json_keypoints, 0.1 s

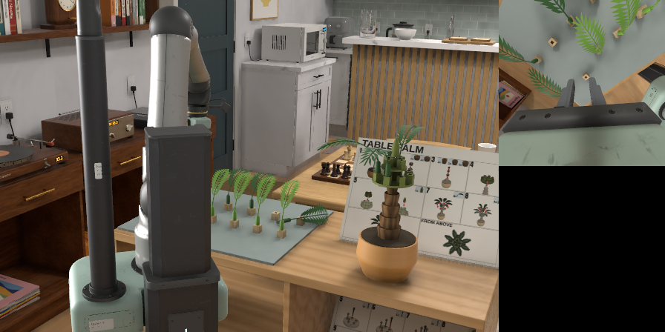R 454 -155 199, -1 2 -100, -99 -16 0, 26. Base. Camera -1272 202 686, 92 -28 -28, -28 -96 2
{"arm": {"points": [454.4, -157.7, 319.4, 476.1, -151.8, 199.4, 431.1, -159.0, 199.5]}, "base": [0.0, 0.0, 0.000]}

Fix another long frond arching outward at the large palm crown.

{"arm": {"points": [471.6, -112.9, 294.4, 492.4, -101.8, 174.6, 450.3, -119.3, 174.3]}, "base": [-0.1, 0.0, 0.000]}
